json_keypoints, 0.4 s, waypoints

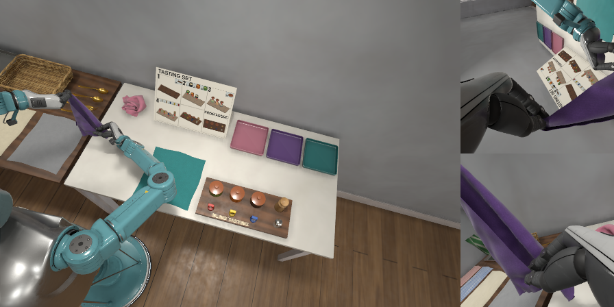R 547 32 1017, -18 95 -25, 98 18 0, 0, tips 15 41 125, 21 49 125, 3 45 124. L 558 69 1245, 85 4 -53, -4 100 0, 0, tips 12 -46 123, 21 -49 125, 3 -50 126. Base. Camera 36 -581 2051, 46 0 -89, 18 -98 10
{"right": {"points": [568.5, -81.9, 1046.8, 537.3, 30.6, 1017.3, 557.0, 34.3, 1017.3], "thumb": [15.2, 40.8, 124.7], "index": [21.1, 48.7, 125.1], "middle": [2.9, 44.7, 124.3]}, "left": {"points": [456.3, 64.7, 1308.5, 557.6, 79.0, 1245.1, 558.5, 59.0, 1245.2], "thumb": [11.9, -46.1, 123.2], "index": [21.4, -49.4, 125.4], "middle": [2.6, -50.1, 125.6]}, "base": [0.0, 0.0, 0.000]}

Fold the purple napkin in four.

{"right": {"points": [567.3, -84.4, 1051.7, 537.3, 27.8, 1019.9, 557.0, 31.3, 1019.9], "thumb": [18.2, 68.5, 112.0], "index": [18.8, 30.8, 116.7], "middle": [5.1, 37.6, 120.4]}, "left": {"points": [457.1, 66.9, 1311.3, 556.8, 82.7, 1245.7, 558.1, 62.8, 1246.0], "thumb": [17.9, -70.0, 111.6], "index": [18.7, -29.5, 116.0], "middle": [4.7, -40.0, 119.9]}, "base": [0.0, -0.2, 0.000]}
